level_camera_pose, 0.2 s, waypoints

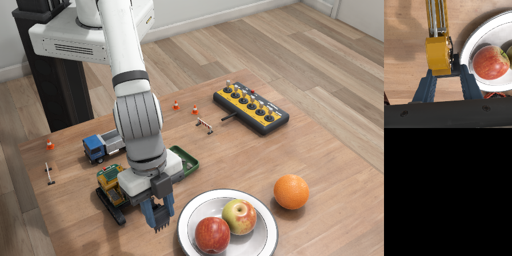R -63 619 457, 11 98 -15, 80 0 60, 33. Camera 753, 0 66 76, 100 0 0
R484655364511598485580500560033

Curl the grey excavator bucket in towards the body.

R485656364503600497580500560025
